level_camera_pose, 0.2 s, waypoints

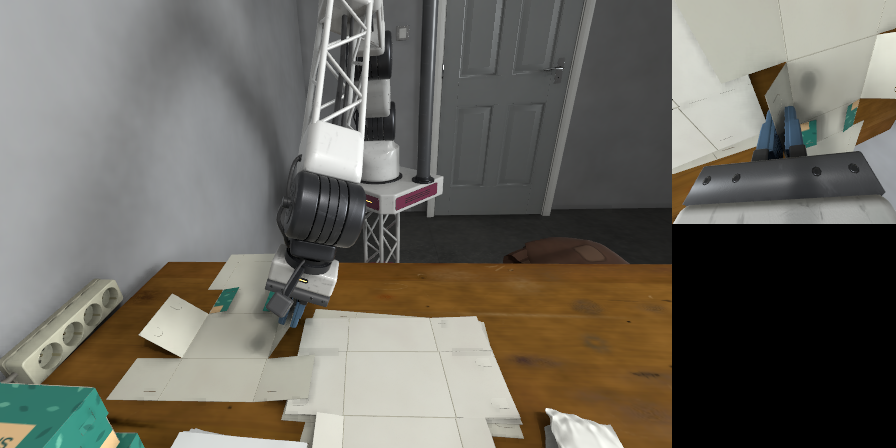R -97 357 437, -36 93 2, -93 -36 6, 7. Camera 403, -3 43 90, 100 7 0
R476589359464593502407464506007

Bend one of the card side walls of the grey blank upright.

R473588360478597502403478506000
